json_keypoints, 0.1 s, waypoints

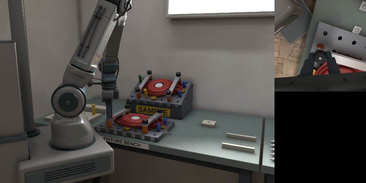R 278 204 83, 0 0 -100, 48 87 0, 26. Base. Camera -140 -925 455, 43 87 -22, 90 -45 0
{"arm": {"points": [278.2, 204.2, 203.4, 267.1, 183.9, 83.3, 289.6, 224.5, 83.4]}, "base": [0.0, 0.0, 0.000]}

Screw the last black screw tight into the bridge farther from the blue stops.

{"arm": {"points": [275.9, 204.3, 203.5, 266.7, 200.1, 83.5, 285.9, 207.1, 83.5]}, "base": [-0.3, 0.1, 0.000]}
